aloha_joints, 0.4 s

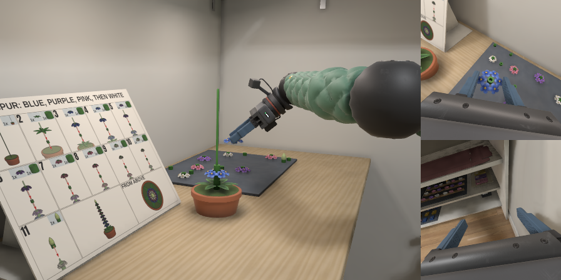R joints -35 -1 0 143 1 -50 -1, 454 -242 565, 84 0 -54, 0 -100 0, 110. L joints 92 35 -92 97 41 -87 -91, 951 173 891, 69 33 -64, 43 -90 0, 51. Torso joints 480. Base. Camera 493 1173 1082, 46 -87 -18, -88 -47 1
[1.598, 0.619, -1.608, 1.697, 0.714, -1.513, -1.583, 0.46, -0.616, -0.018, 0.008, 2.488, 0.011, -0.868, -0.025, 1.00, 0.480, 0.000, 0.000, 0.000]

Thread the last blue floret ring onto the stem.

[1.673, 0.770, -1.584, 1.855, 0.780, -1.546, -1.630, 0.43, -0.613, -0.018, 0.008, 2.493, 0.011, -0.876, -0.025, 1.00, 0.477, 0.000, 0.000, 0.000]
